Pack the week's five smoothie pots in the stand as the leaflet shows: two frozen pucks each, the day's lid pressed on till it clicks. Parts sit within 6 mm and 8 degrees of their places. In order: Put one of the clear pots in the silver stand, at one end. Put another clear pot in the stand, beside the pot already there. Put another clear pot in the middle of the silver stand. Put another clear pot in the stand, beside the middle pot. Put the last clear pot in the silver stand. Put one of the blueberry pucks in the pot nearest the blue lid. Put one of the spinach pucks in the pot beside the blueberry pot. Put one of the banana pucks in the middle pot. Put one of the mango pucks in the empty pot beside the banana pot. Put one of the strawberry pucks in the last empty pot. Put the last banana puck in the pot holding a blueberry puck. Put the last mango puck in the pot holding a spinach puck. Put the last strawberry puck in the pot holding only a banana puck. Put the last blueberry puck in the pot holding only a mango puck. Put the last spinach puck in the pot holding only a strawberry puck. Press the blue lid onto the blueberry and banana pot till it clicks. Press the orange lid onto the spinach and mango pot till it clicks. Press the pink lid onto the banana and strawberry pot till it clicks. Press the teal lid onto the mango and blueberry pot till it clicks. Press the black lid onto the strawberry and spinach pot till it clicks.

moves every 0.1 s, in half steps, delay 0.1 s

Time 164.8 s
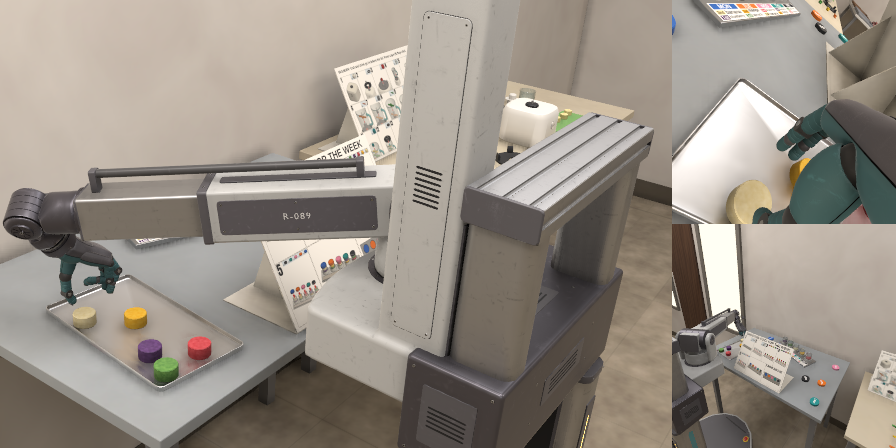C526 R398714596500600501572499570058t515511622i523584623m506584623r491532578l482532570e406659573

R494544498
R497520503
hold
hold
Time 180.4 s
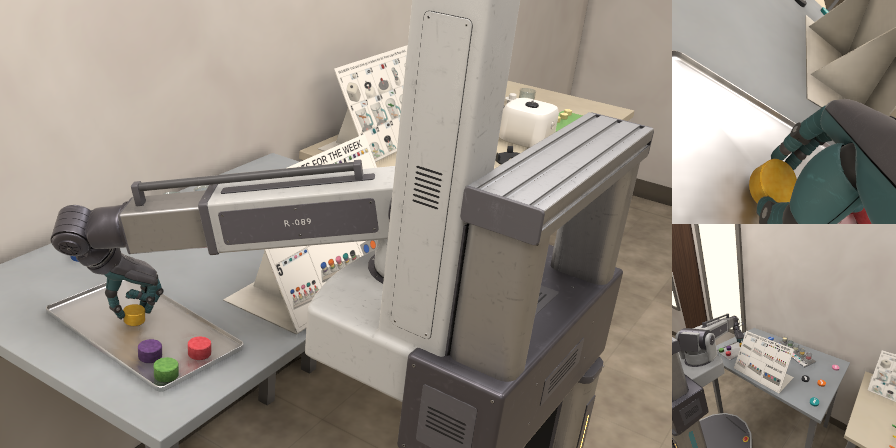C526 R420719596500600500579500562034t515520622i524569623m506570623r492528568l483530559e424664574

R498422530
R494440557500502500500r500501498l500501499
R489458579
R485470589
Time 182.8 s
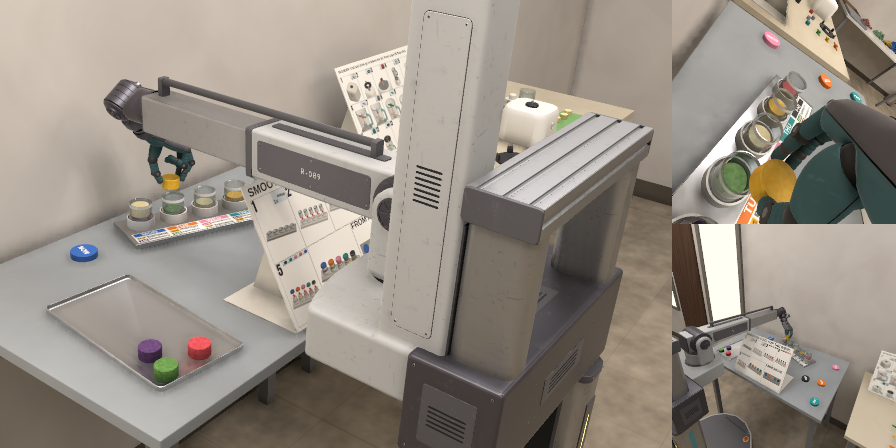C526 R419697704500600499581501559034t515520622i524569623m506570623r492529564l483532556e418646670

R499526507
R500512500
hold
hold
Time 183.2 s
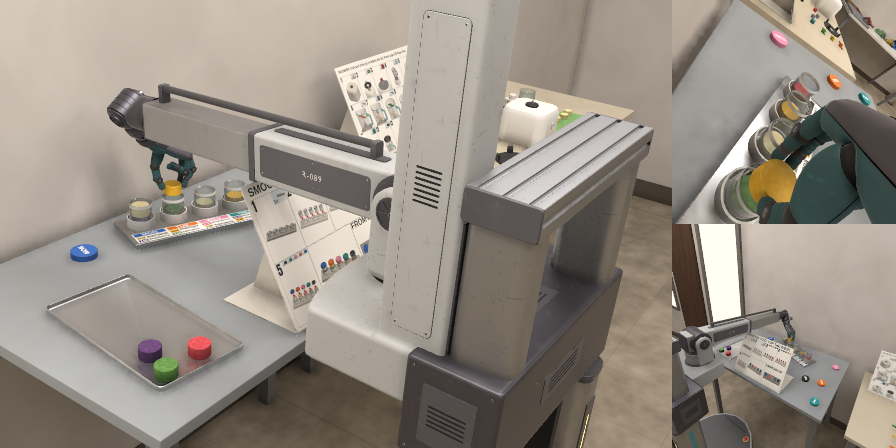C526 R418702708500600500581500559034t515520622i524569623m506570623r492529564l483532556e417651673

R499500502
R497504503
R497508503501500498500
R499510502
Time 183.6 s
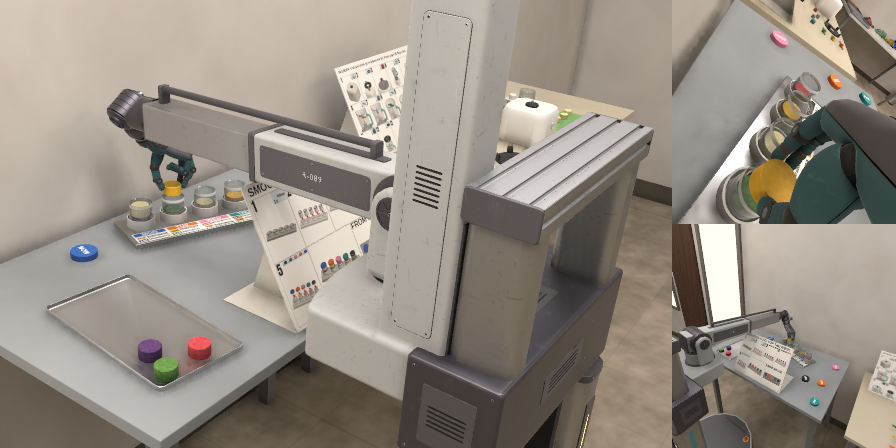C526 R418703709500600500581500559034t515520622i524569623m506570623r492529564l483532556e417651673

R500508503
R500510503500498500500
R499510502
R499512502
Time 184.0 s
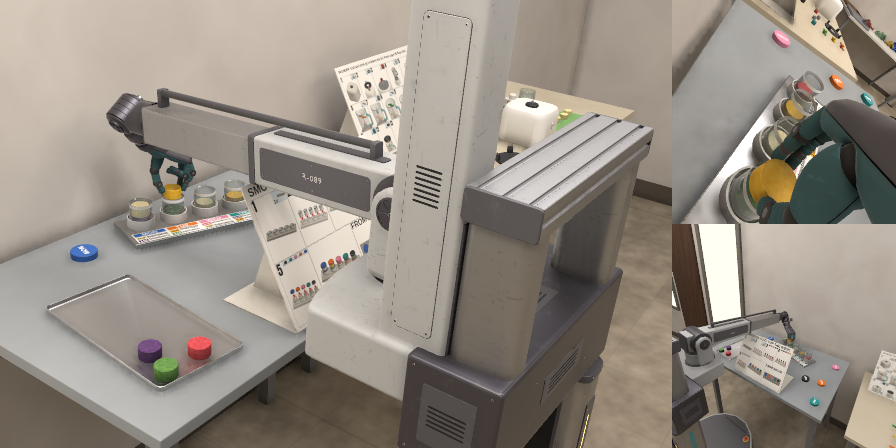C526 R418705709500600500581499559034t515520622i524569623m506570623r492529564l483532556e417653673

R499512502
hold
R500502500
hold
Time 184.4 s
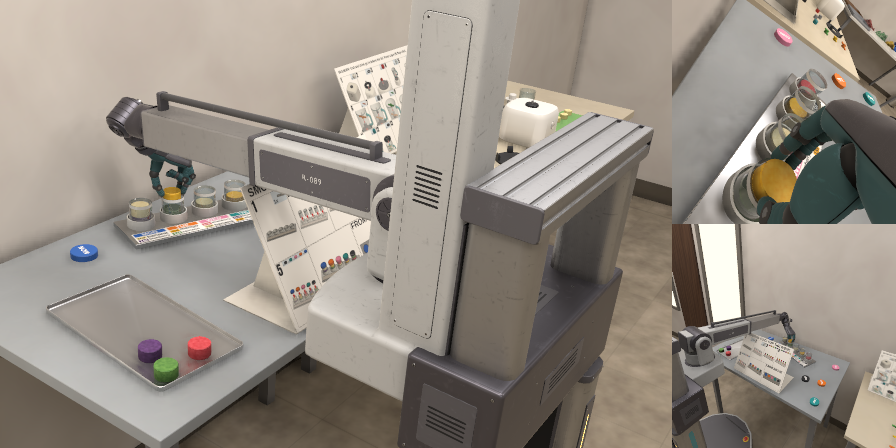C526 R418707709500600500581499559034t515520622i524569623m506570623r492529564l483532556e416655673

hold
Rt501508499i500496500m499496499
Rt500503500i500499500m500499500
Rt500499500i500501500m500501500r500500501
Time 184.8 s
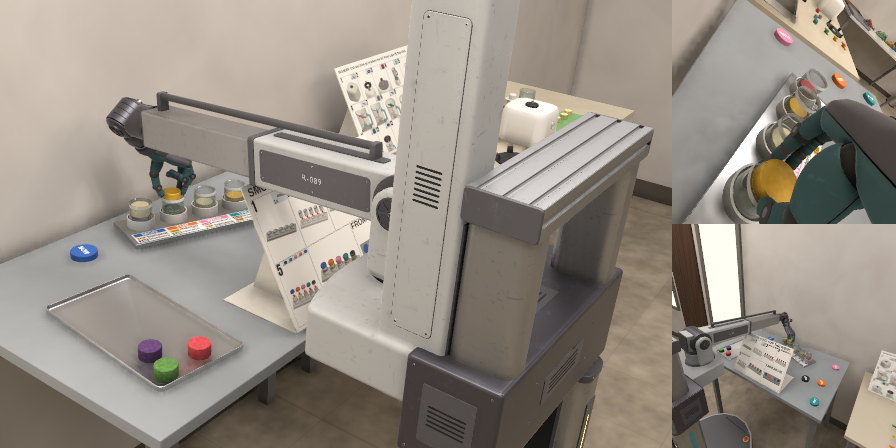C526 R418707709500600500581499559035t516520622i524569623m506570623r492529564l483532556e417655673

Rr500500501
Rt500499500i500501500m500501500r500500499
Ri500501500m500501500r500500499
Rt500497500i500503500m500503500
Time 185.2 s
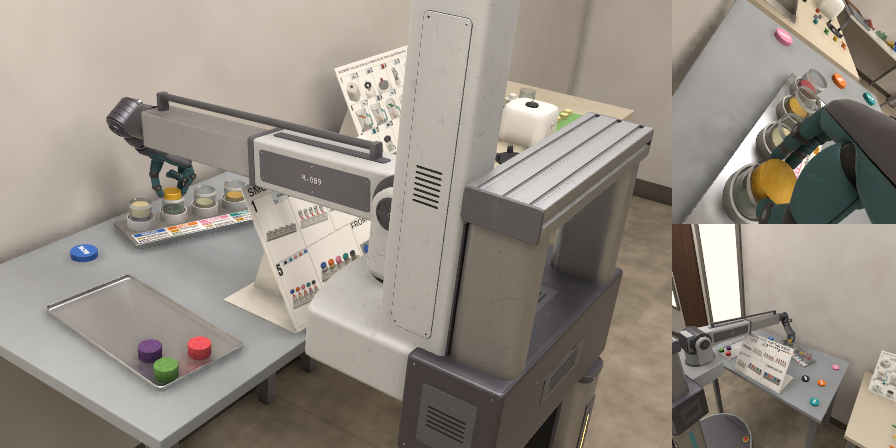C526 R418707709500600500581499559038t515518622i524570623m506572623r492529565l483531557e417655673

Rt500493500i500508500m500508500r500500503l500499504
Rt500491500i500512500m500511500r500501507l499500504
Rt500494500i500511500m500509500r500501506l500500506
Rt500498500l499501509
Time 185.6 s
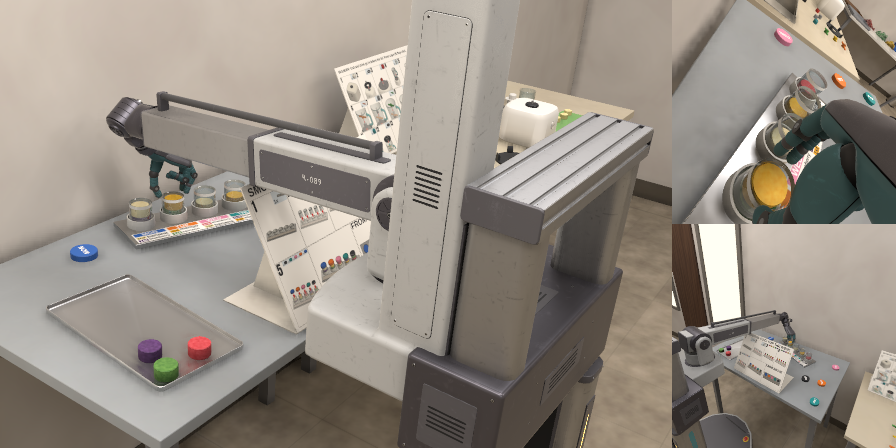C526 R418707709500600500581499559054t515511622i524580623m506581623r492529569l483531560e417655673

Rt500501500r499502507l500501509
Rr499501503l500500505
Rr499501503l500501504
Rr500500502
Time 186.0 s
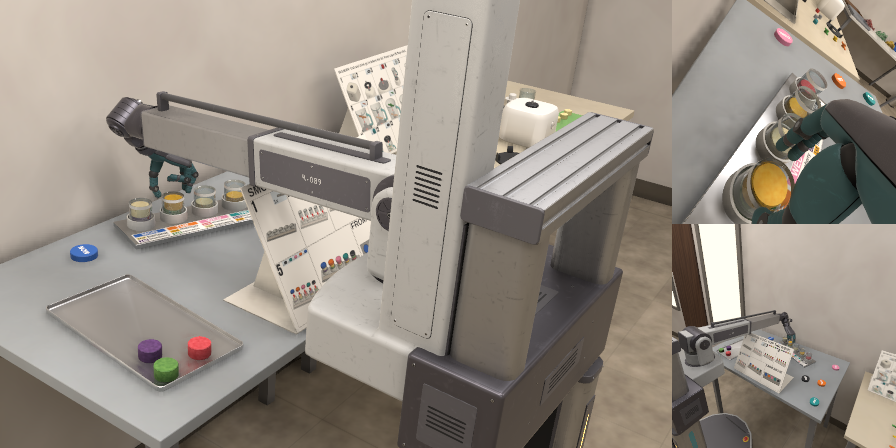C526 R418707709500600500581499559058t515511622i524584623m506584623r491531577l482532569e417655673

hold
Rr500500501
Rl501500501
hold
R500496500
R500480500
R499462494
R497460463
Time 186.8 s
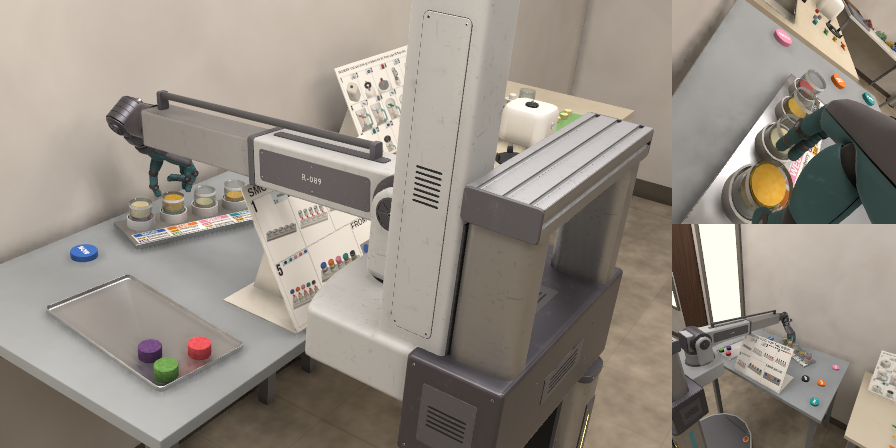C526 R418705709500600500581499559057t515511622i524584623m506584623r491531578l482532570e417653673

R494468430
R493482408
R494492404
R494498404
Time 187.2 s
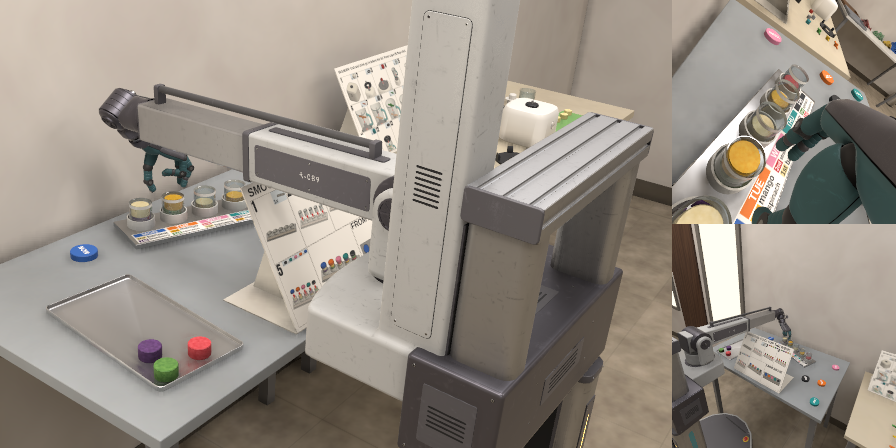C526 R417699696500600501580499559058t515511622i524584623m506584623r491531578l482532570e416648661

R492500407497498500500
R492498407
R493494408
R492494407
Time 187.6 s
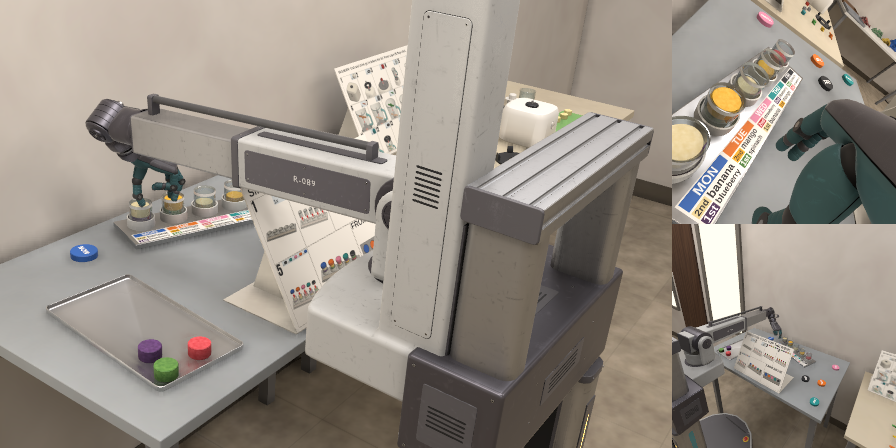C526 R415698675500600500580500560058t515511622i524584623m506584623r491531578l482532570e417647642

R490498406
R490500406498498499500
R492500407
R494498404
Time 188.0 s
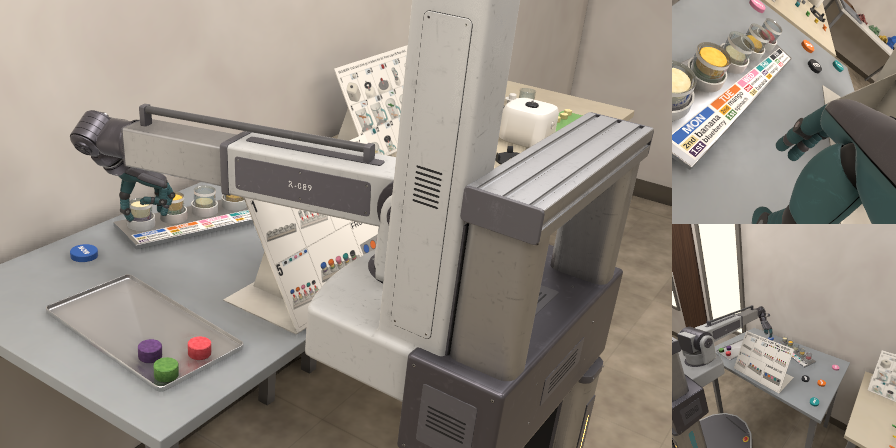C526 R413698654500600501579500561058t515511622i524584623m506584623r491531578l482532570e416646623

R495496402
R499498405
R503502409
R511508412
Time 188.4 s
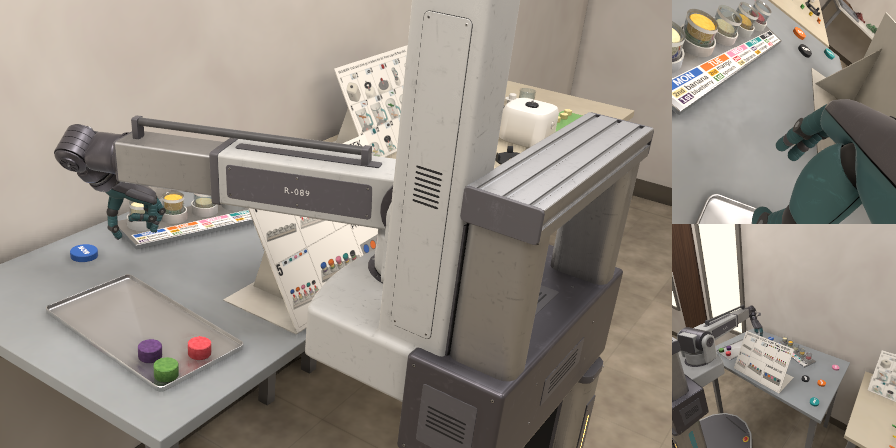C526 R412697632500600501579499561058t515511622i524584623m506584623r491531578l482532570e416646605

R521512413
R533512413497504500500
R545514415497506500500
R549518419498508499500
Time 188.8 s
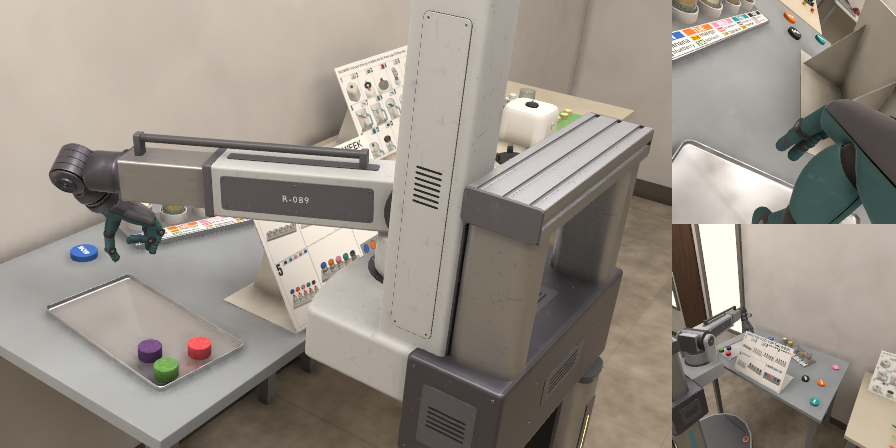C526 R417699613500600501580500560058t515511622i524584623m506584623r491531578l482532570e421647588

R553522424498508499500
R556524430497508500500
R559524432497508500500
R558524434498508499500
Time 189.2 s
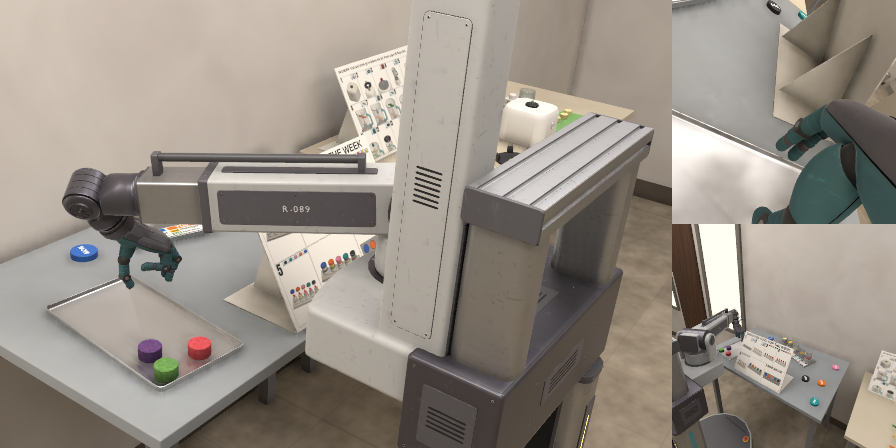C526 R428704595500600501583500556058t515511622i524584623m506584623r491531578l482532570e432651574

R557526435498510499500
R563534438498516499500
R569542443498522499500
R566546461498524499500
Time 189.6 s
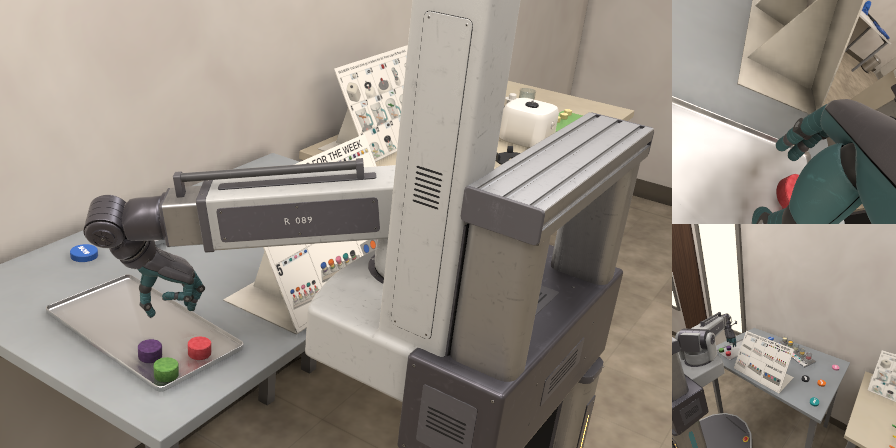C526 R441710580499600501587500549058t515511622i524584623m506584623r491531578l482532570e444656563

R558548478497524500500
R537544490497516500500
R517534498
R504520501
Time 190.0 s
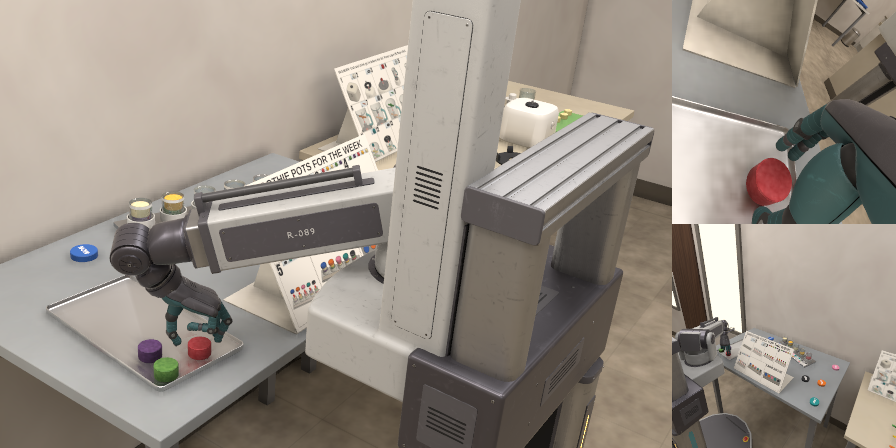C526 R453720574499600501594500535058t515511622i524584623m506584623r491531578l482532570e453663561

R500506503498500499500
hold
hold
hold
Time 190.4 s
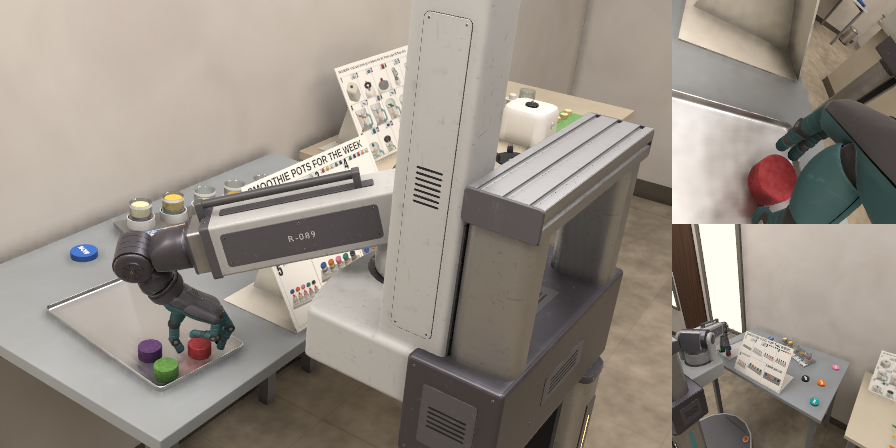C526 R454722574500600500594500534058t515511622i524584623m506584623r491531578l482532570e453665561

hold
hold
R499500504
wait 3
Rt500503500i500498500m500496500
Rt500505500i500497500m500495500
Rm500495500
Ri500497500m500495500
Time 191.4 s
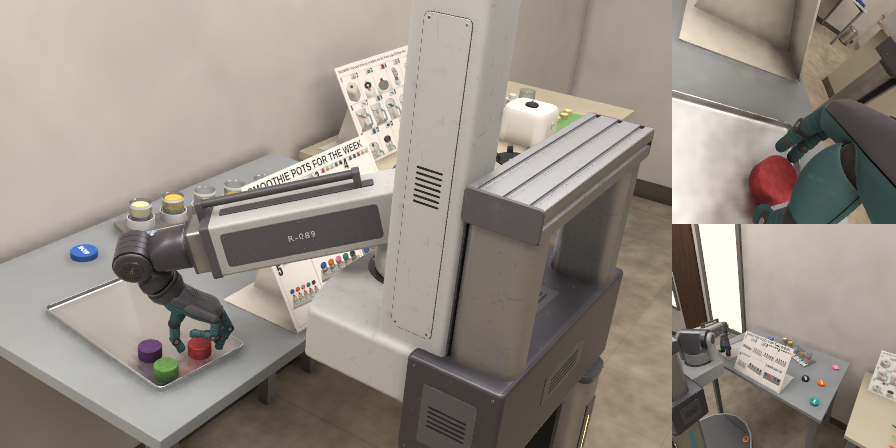C526 R454722574500600500594500534052t515514622i524582623m506580623r491531578l482532570e453665561

Ri500497500m500495500
Rt500501500m500495500
Rt499502500i500497500m500495500
Ri500497500m500495500
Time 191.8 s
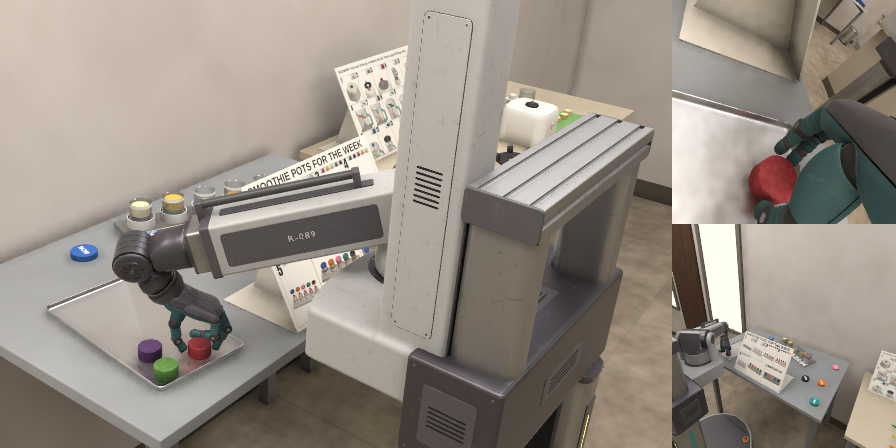C526 R454722574500600500594500534045t516517622i524579623m506574623r491531578l482532570e453665561

Rt500503500i500496500m500495500
Rt500503500i500494500m500494500
Rt500499500i500493500m500500499
Ri500493500
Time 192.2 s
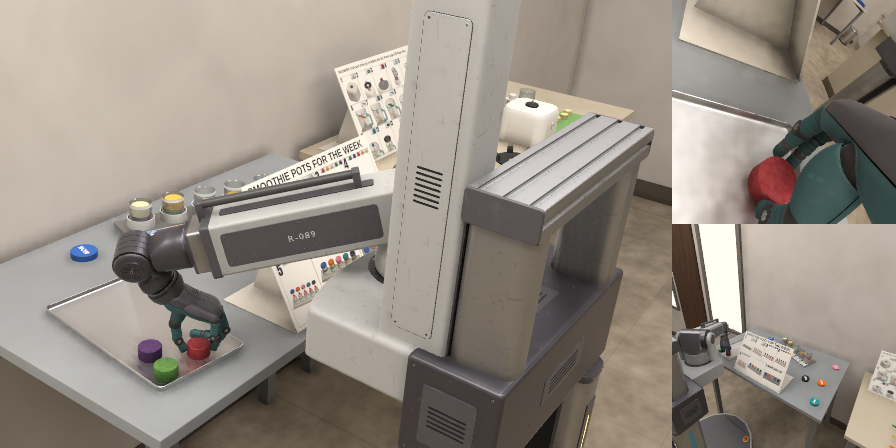C526 R454722574500600500594500534039t515517622i524574623m506570624r491531578l482532570e453665561

Ri500493500
Rt500503500i500498500m500499500
Rt501509499i499497500m500496500r500500498l500500499
Rt501511498i499497499r500499496l501499497
Ri499495499m500495499l502499496
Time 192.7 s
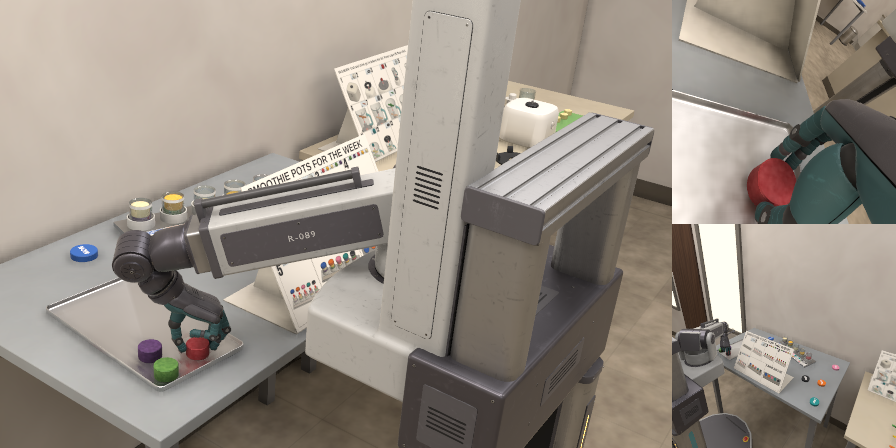C526 R454722574500600500594500534038t515517622i524569624m506570623r491531578l482532570e453665561

Rt501510498i499493498r500499496l502499496
Rm500494499r500499496l502500496
R496488502t501510499m500495499r500499496l501499496
R492468504r500499496l501499496
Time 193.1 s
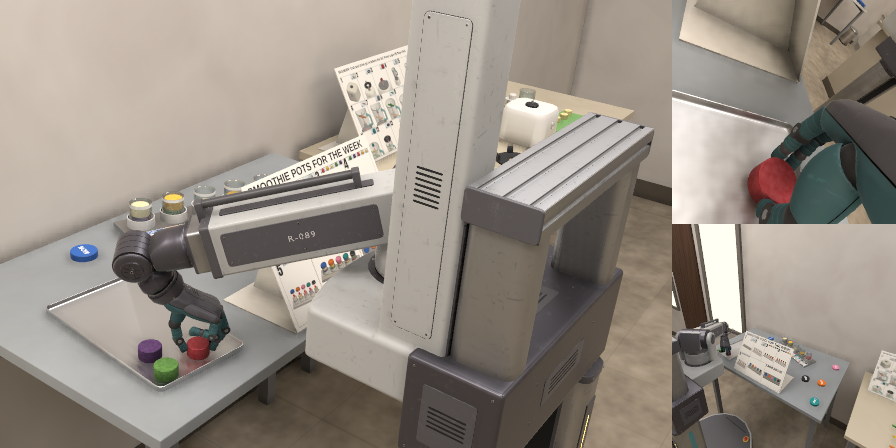C526 R454722574500600500594500534035t515519622i524569623m506569623r492530574l483531565e453665561

R478454510500494500500r500499496l501500497
R460452524500480500500t501511498r500499496l501500498
R443454541498472499500t501513497m500495498r500499496l500500498
R433456556500474500500t501514497i499493499r500499496l500500498
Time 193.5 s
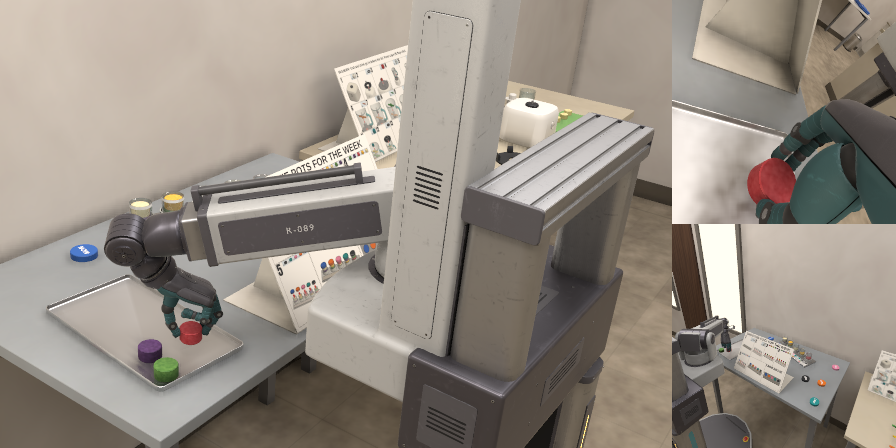C526 R449714576500600500591500541035t515518622i524568623m506568623r492529570l484530560e450659562

R431460564500480500500m500494498r500500496
R435464571500486500500l500501499
R440468575502492501500r500500497l500501499
R440474578502492501500r500500497
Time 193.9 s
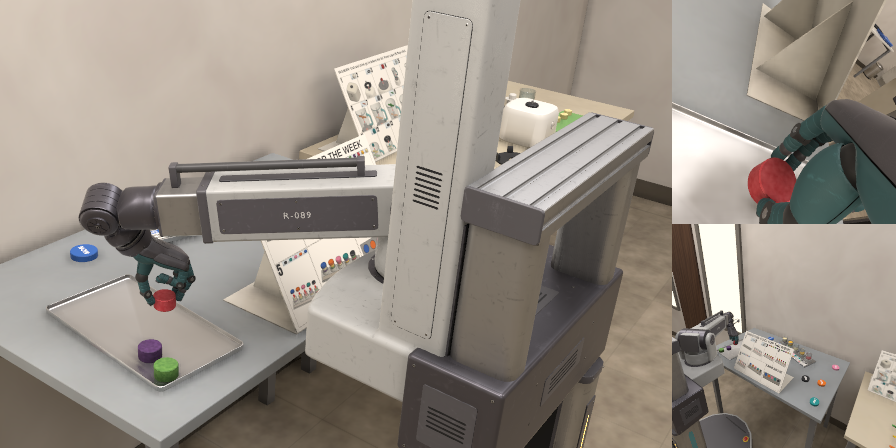C526 R435705589501600499584500554034t515519622i524568623m506568623r492528566l483530558e438652570

R437474578502492501500
R439474577502492501500
R445474579502494501500
R454478587502494501500
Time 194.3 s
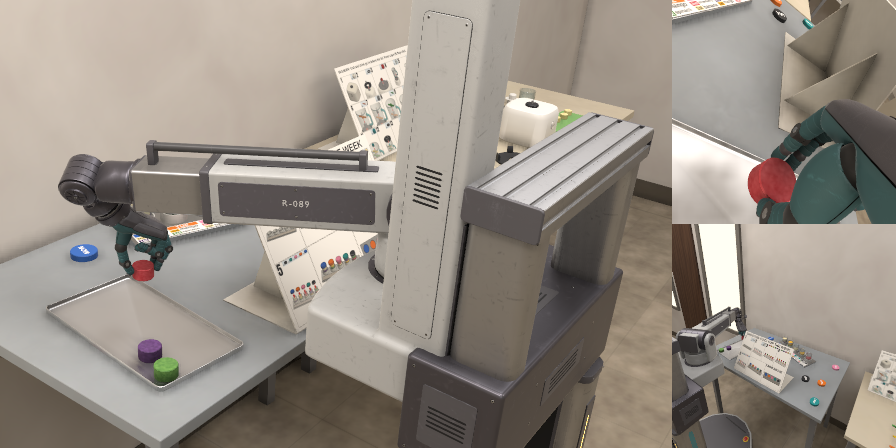C526 R422699605501600499581500558034t515519622i524568623m506568623r492528565l483531557e426647582

R467482592
R481486594
R496490596502502501500
R509496601
